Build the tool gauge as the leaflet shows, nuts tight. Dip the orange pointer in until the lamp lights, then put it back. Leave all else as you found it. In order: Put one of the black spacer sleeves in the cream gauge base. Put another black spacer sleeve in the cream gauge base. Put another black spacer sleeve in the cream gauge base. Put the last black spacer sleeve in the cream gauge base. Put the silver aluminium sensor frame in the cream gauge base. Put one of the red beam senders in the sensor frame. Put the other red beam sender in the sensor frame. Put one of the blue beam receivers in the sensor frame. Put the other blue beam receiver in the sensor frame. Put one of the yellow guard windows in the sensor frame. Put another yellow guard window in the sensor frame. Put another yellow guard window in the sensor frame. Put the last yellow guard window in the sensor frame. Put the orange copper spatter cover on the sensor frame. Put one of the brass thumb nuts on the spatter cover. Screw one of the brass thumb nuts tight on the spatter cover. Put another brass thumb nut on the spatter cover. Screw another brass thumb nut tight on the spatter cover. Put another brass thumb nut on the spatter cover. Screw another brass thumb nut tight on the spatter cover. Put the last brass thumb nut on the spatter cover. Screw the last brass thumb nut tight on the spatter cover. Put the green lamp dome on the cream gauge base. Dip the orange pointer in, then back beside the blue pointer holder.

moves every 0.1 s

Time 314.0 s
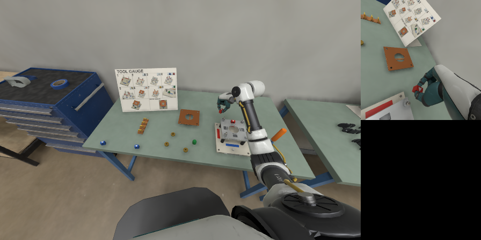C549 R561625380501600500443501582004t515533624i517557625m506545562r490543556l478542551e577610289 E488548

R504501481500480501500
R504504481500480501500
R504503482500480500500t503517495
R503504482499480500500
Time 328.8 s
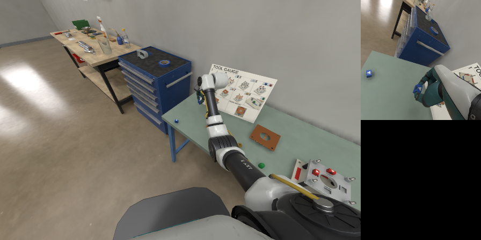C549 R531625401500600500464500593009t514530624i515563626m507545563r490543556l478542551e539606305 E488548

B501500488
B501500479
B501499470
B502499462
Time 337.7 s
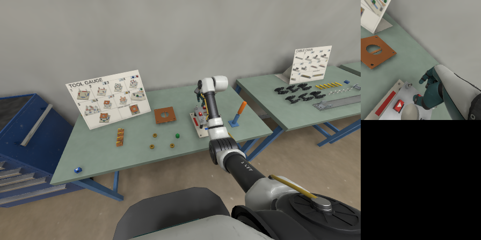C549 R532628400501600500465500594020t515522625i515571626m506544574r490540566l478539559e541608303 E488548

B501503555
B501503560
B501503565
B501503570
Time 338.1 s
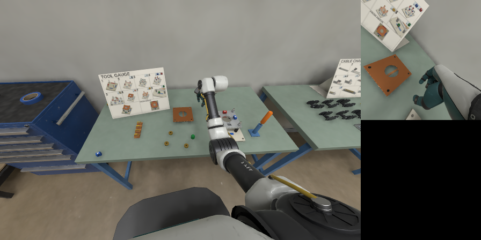C549 R532628400501600500465500594020t515522625i515571626m506544574r490540566l478539559e542608302 E488548

B501503574
B501503577
B502504579
B502504582
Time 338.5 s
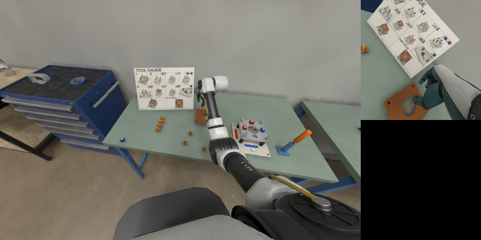C549 R532628400501600500465500594020t515522625i515571626m506544574r490540566l478539559e540608304 E488548

B501504583
B501504583
B502504582
R500498498 B502504582
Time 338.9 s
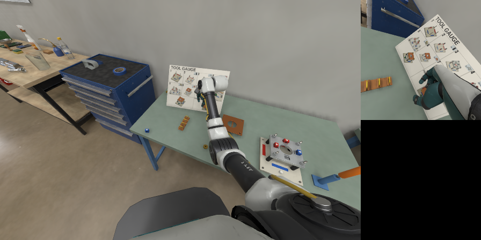C549 R532628400501600500465500594020t515522625i515571626m506544574r490540566l478539559e542608302 E488548

B501504582
B501504579
B501503577
B501503574
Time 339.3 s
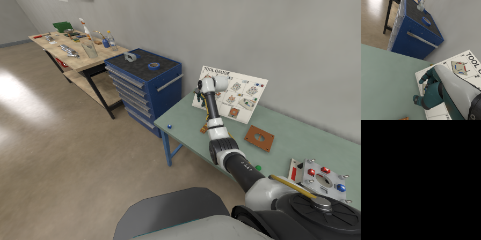C549 R533628400501600500465500594020t515522625i515571626m506544574r490540566l478539559e542608302 E488548

B501503573
B502503567
B502503563
B501503558
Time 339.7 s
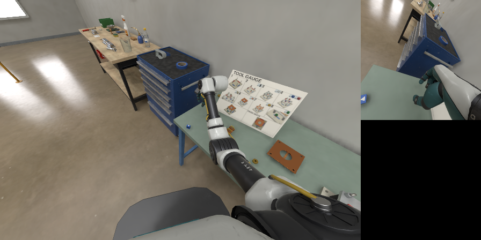C549 R532628400501600500465500594020t515522625i515571626m506544574r490540566l478539559e542608302 E488548

B501503553
B501502547
B500502541
B500502534
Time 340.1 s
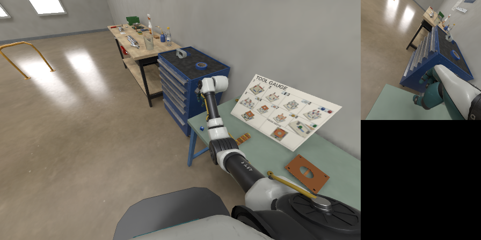C549 R533628400501600500465500594020t515522625i515571626m506544574r490540566l478539559e541608303 E488548

B501501528
B501500521
B500501513
B500501507
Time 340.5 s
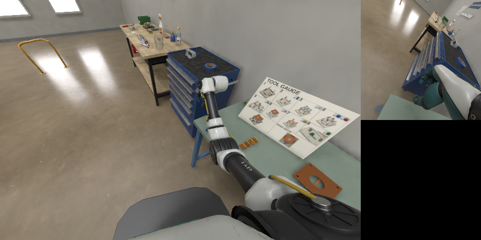C549 R532628400501600500465500594020t515522625i515571626m506544574r490540566l478539559e540608303 E488548

hold
hold
hold
R503502491500496500500t500499500i500501500
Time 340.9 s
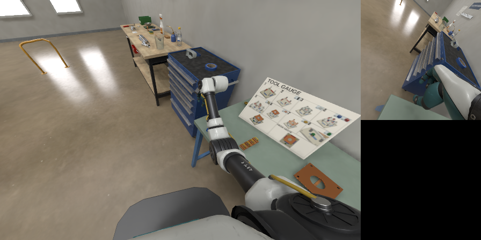C549 R533628400500600500464500593020t515522625i515571626m506544574r490540566l478539559e540608304 E488548

R506506481500492500500t500496500i500504500
R511511470500487500500
R514514464500484500500
R516515461500482500500
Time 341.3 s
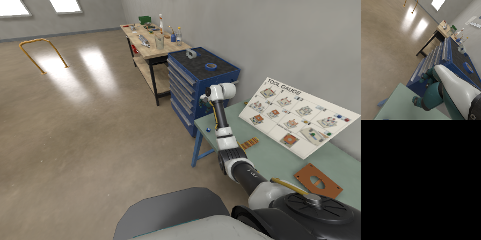C549 R537634388501600501448500585026t515519625i515575626m506544574r490540566l478539559e549614296 E488548

R515516461499482501500
R515516461499482501500
R514515463499483501500
R512514468500486500500
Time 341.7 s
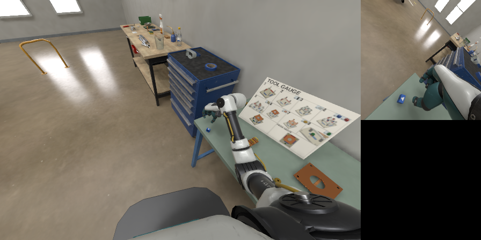C549 R543640373500600500429500570026t515518625i515575626m506544574r490540566l478539559e564619285 E488548

R509514474500489500500
R505513485500493501500
R501511494
hold
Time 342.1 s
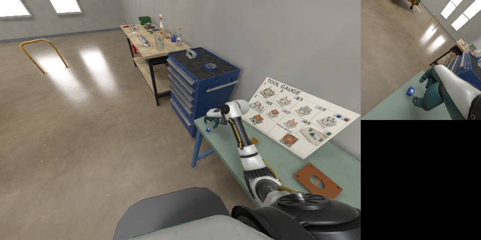C549 R545646368500600501423499564026t515518625i515575626m506544574r490540566l478539559e571620278 E488548

hold
R499499499
hold
hold
hold
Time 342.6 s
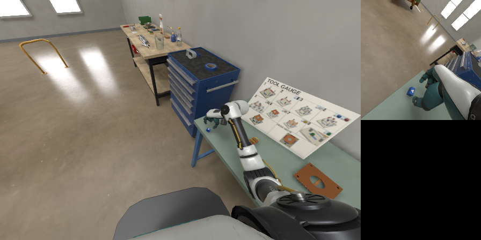C549 R545646368500600500423499564026t515518625i515575626m506544574r490540566l478539559e571620278 E488548

hold
R498498500
hold
hold
hold
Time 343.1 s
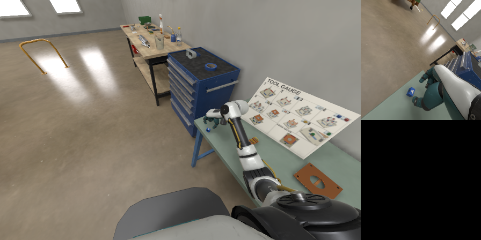C549 R545646368500600500423499564026t515518625i515575626m506544574r490540566l478539559e571620278 E488548

R499507499499500499500t500502500i499498500
R499516499t500507499i500493499m500500499
R498521499t500505500i500495500m500499500
R499519499t501507499i501493499m500500499
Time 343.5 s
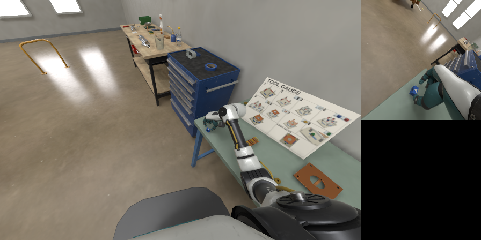C549 R545652368500600499423501564019t515523624i515570625m506544574r490540566l478539559e568621278 E488548

R499514499t500499500i500499500m500500501
R500509499t500499500i500501500
R499504499i499502500
hold
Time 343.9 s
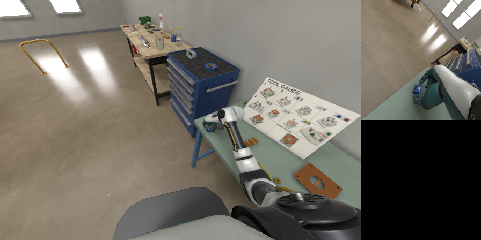C549 R545657368500600499423501564018t515524624i515570625m506543575r490540566l478539559e567622277 E488548

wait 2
Rt500505500i500495500
hold
Rt500505500i500495500
Rt500504500i500495500
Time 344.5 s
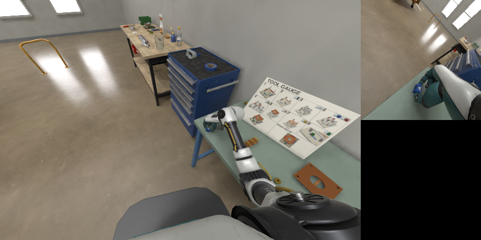C549 R545657368500600499423501564012t515528624i515566625m506543575r490540566l478539559e567622277 E488548

Rt500504500i500495500
Rt500502499i500497499
Rt501508497i502491497m500500498r500500499l501500499
Rt501515495i502485495m500500497r500500497l501500497
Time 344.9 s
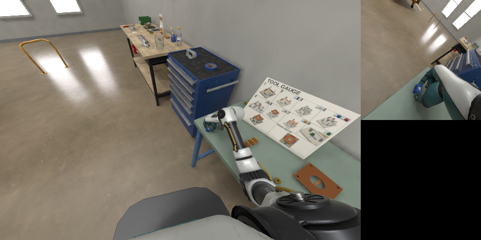C549 R545657368500600499423501564010t515529624i515563625m506544574r490540565l479539559e567622277 E488548

R499491499t501517495i502485495m500500497
R499477499500501500500i502484495m500500497r500500497l501500497
R501471501501505500500m500500497r500500497
R504477503500512500500m500500497l500501498
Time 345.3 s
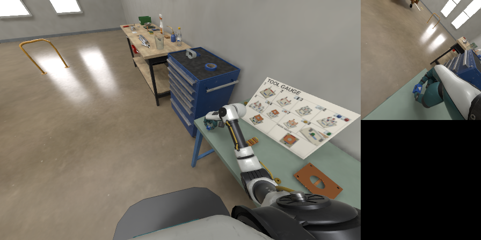C549 R545650368500600500425500566008t515530624i515563625m506544570r490540561l479539555e569621277 E488548

R506485505500517500500t502516495m500500497r500500497l500500498
R506489506500520500500
R506491506500521500500m500500497r500501497l500501498
R506491505500520500500
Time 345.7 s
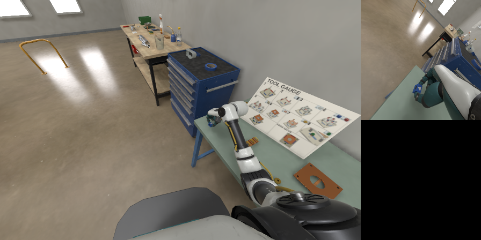C549 R548646371500600499445500584008t515530624i515563625m506544567r491540558l479540553e568622277 E488548

R506491505501520499500m500500497
R506491506501520499500m500500497r499501499l500501499
R506491506500520500500
R507490506500520500500
